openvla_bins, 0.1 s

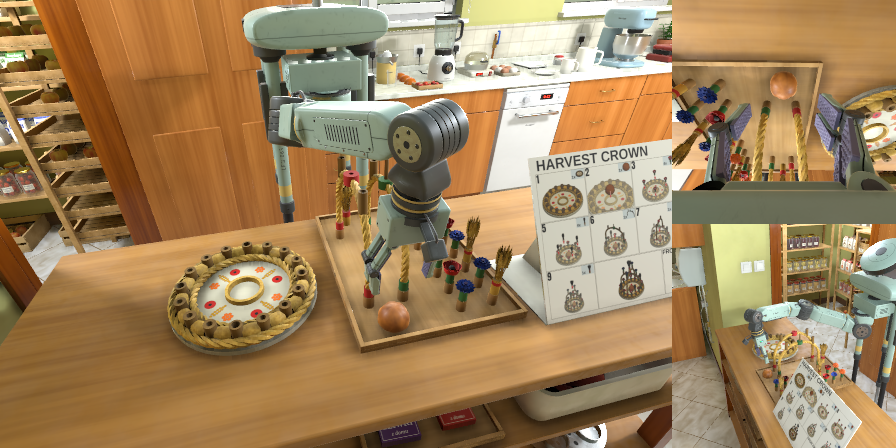R 104 80 578, 0 74 67, -97 15 -17, 82. Base. Camera 522, -4 -84 -54

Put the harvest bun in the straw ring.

128 129 129 128 128 128 174 128 128 128
